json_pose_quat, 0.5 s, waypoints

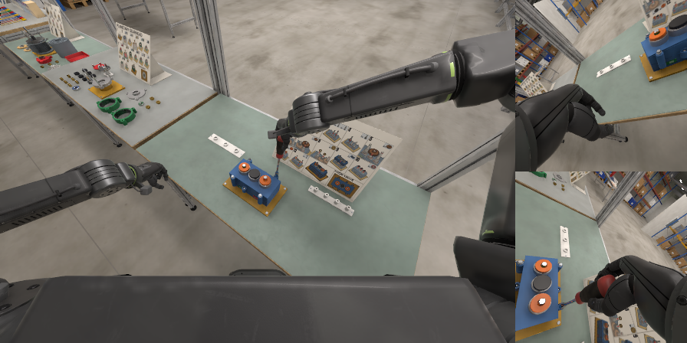R 505 -79 1146, -2 -1 -100, 98 19 -2, 26, tips 13 20 104, 21 59 105, 5 58 104, -8 34 48, -18 35 43. L 421 322 1043, 0 0 -100, -99 17 0, 10, tips 13 -24 105, 13 -56 106, 5 -37 62, -9 -34 55, -18 -33 50. Base. Head 0 56. Camera 124 -1 1550, 56 0 -83, 0 -100 0
{"right": {"position": [0.505, -0.079, 1.146], "rotation": [0.005, -0.635, -0.773, 0.009], "gripper": 0.026, "thumb": [0.013, 0.020, 0.104], "index": [0.021, 0.059, 0.105], "middle": [0.005, 0.058, 0.104], "ring": [-0.008, 0.034, 0.048], "little": [-0.018, 0.035, 0.043]}, "left": {"position": [0.421, 0.322, 1.043], "rotation": [0.000, -0.645, 0.764, 0.001], "gripper": 0.010, "thumb": [0.013, -0.024, 0.105], "index": [0.013, -0.056, 0.106], "middle": [0.005, -0.037, 0.062], "ring": [-0.009, -0.034, 0.055], "little": [-0.018, -0.033, 0.050]}, "base": [0.000, 0.000, 0.000], "head": [0.000, 0.976]}

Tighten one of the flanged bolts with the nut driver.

{"right": {"position": [0.505, -0.076, 1.148], "rotation": [-0.001, -0.855, -0.519, 0.003], "gripper": 0.011, "thumb": [0.016, 0.045, 0.096], "index": [0.018, 0.046, 0.102], "middle": [0.005, 0.047, 0.100], "ring": [-0.009, 0.035, 0.047], "little": [-0.018, 0.034, 0.044]}, "left": {"position": [0.421, 0.325, 1.042], "rotation": [-0.001, -0.645, 0.764, 0.001], "thumb": [0.013, -0.023, 0.105], "index": [0.013, -0.055, 0.106], "middle": [0.005, -0.036, 0.062]}, "base": [0.000, 0.000, 0.001], "head": [-0.002, 0.976]}
